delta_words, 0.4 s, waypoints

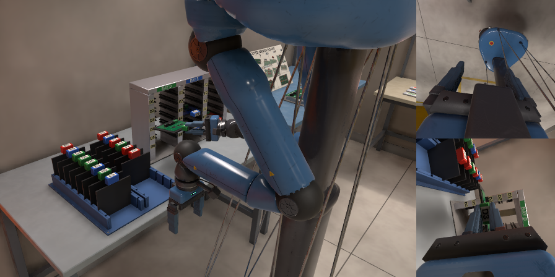R -48 581 1225, -97 13 20, -11 -99 11, 20. L -31 667 775, 0 100 0, 65 0 76, 94. Base. Camera 792, 2 45 89, 100 -5 0

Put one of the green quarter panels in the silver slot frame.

R right 10 down 6 away 40 tipaway 6 cw 5 tipleft 6 close 20 L right 0 B500500500
